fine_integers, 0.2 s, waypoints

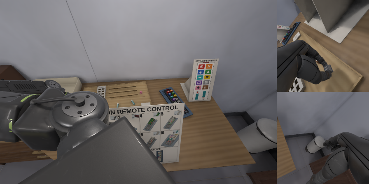R 504 -161 380, 0 0 -100, 100 0 0, 81, tips 13 -10 103, 18 89 104, 3 89 105, -11 90 102, -24 88 86. L 36 493 54, 0 0 -100, -70 72 0, 5, tips 12 -26 104, 14 -50 105, 5 -36 56, -8 -33 51, -18 -33 46. Base. Head 53 49. Camera 97 62 599, 39 52 -76, 80 -61 0
50421,-16053,38001,22230,22194,-17,8060,1254,-1028,10332,1775,8899,10427,330,8948,10526,-1055,8990,10218,-2367,8784,8576,3574,49274,5411,11848,-29086,-61,457,1248,-2583,10422,1387,-4953,10515,496,-3648,5630,-811,-3336,5064,-1790,-3310,4589,0,0,0,9204,8610

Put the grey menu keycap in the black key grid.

50464,-16036,37984,22242,22210,-29,8060,1253,-1026,10332,1776,8898,10428,330,8947,10526,-1056,8989,10218,-2368,8783,8577,10477,48102,6222,11898,-29060,-40,0,1375,-3759,10084,1492,-3852,10131,493,-3643,5521,-818,-3344,4980,-1775,-3410,4420,4,25,5,9202,8609
